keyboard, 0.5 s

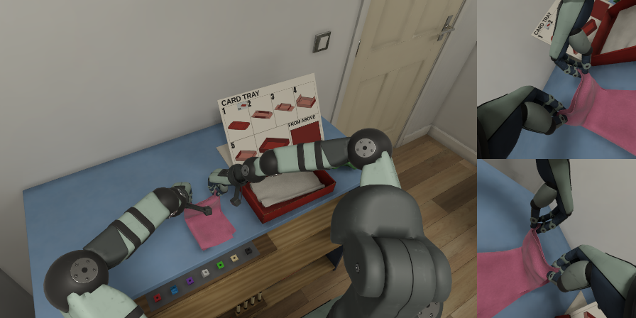R -65 777 623, -11 99 7, -85 -13 51, 0, tips 14 38 102, 16 49 105, 3 47 105, -11 43 102. L -152 769 576, -1 99 12, 6 12 -99, 0, tips 13 -34 103, 20 -44 105, 3 -44 105, -11 -39 102. Base. Camera 911, 0 71 71, 100 0 0

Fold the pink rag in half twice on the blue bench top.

R> d12 r41 s26 e1 L> d12 r41 s26 e1
